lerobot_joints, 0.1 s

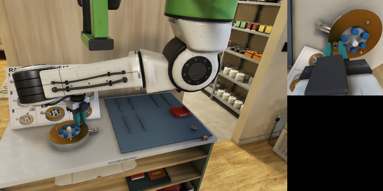R joints -70 79 108 83 -80 -71 132, 775 212 912, 0 0 -100, -52 86 0, 23. Torso joints 533. Base. Camera -5 287 1463, 78 -41 -47, -43 -90 7
{"j1.pos": -70.1, "j2.pos": 78.6, "j3.pos": 108.2, "j4.pos": 83.3, "j5.pos": -80.4, "j6.pos": -70.8, "j7.pos": 132.1, "grip.pos": 25, "t1.pos": 532.8, "forward.pos": 0.0, "left.pos": 0.0, "turn_left.pos": 0.0}

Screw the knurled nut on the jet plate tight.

{"j1.pos": -69.6, "j2.pos": 79.6, "j3.pos": 109.4, "j4.pos": 83.2, "j5.pos": -81.6, "j6.pos": -69.7, "j7.pos": 157.6, "grip.pos": 15, "t1.pos": 531.6, "forward.pos": 0.0, "left.pos": 0.0, "turn_left.pos": 0.0}
